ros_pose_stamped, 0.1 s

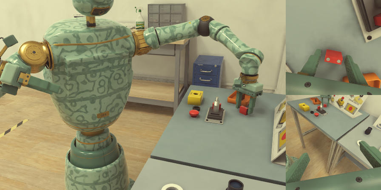R 451 -266 1100, 24 85 -47, 93 -7 35, 110. L 538 478 877, -1 1 -100, -100 5 1, 52. Base. Camera 1137 -410 1345, -78 50 -38, 54 84 -2
right_pose: {position: {x: 0.4515, y: -0.2662, z: 1.0996}, orientation: {x: -0.565, y: -0.644, z: -0.466, w: 0.223}}
right_gripper: {position: 0.1100}
left_pose: {position: {x: 0.5378, y: 0.4782, z: 0.8771}, orientation: {x: -0.688, y: 0.725, z: 0.005, w: 0.000}}
left_gripper: {position: 0.0518}
base: {forward: 0.0000, left: 0.0000, turn_left: 0.000}

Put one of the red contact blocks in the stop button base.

right_pose: {position: {x: 0.4514, y: -0.2662, z: 1.0995}, orientation: {x: -0.565, y: -0.644, z: -0.466, w: 0.223}}
left_pose: {position: {x: 0.5378, y: 0.4788, z: 0.8751}, orientation: {x: -0.688, y: 0.725, z: 0.004, w: 0.001}}
